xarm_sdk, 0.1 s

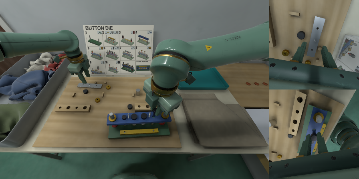R 362 -78 155, 0 0 -100, -84 -54 0, 16. L 602 273 83, 0 0 -100, 100 -9 0, 42. Base. Head 0 50. Camera 173 0 498, 64 0 -77, 0 -100 0
right.set_servo_cartesian([361.7, -77.7, 155.1, -180.0, -0.1, -57.0])
right.set_gripper_position(127)
left.set_servo_cartesian([602.2, 272.8, 83.4, 179.9, -0.1, 84.6])
left.set_gripper_position(326)
base.move(0.0, 0.0, 0.0)
head.move(-0.1, 50.1)

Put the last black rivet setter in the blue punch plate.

right.set_servo_cartesian([361.3, -77.7, 149.6, -179.9, -0.1, -57.0])
right.set_gripper_position(0)
left.set_servo_cartesian([602.2, 272.8, 83.4, 180.0, -0.1, 84.6])
head.move(-0.2, 50.1)
